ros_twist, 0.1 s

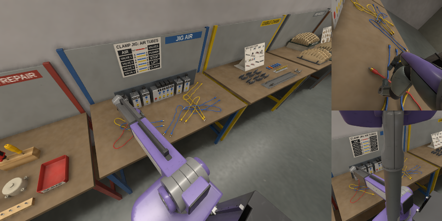R 668 -135 50, 7 -5 -100, -78 -62 -2, 12, tips 17 26 104, 18 70 106, 7 37 87, -8 31 78, -18 32 70. Base. Camera 17 118 838, 51 -45 -73, -66 -75 0

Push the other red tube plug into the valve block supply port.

twist: {linear: {x: 0.000, y: 0.000, z: 0.000}, angular: {x: 0.04, y: -0.03, z: -0.07}}
gripper: {position: 0.011}
thumb: {thumb_x: 0.000, thumb_y: 0.000, thumb_z: 0.000}
index: {index_x: 0.000, index_y: 0.000, index_z: 0.000}
middle: {middle_x: 0.000, middle_y: 0.000, middle_z: 0.000}
ring: {ring_x: 0.000, ring_y: 0.000, ring_z: 0.000}
little: {little_x: 0.000, little_y: 0.000, little_z: 0.000}
cmd_vel: {linear: {x: 0.000, y: 0.000}, angular: {z: 0.00}}
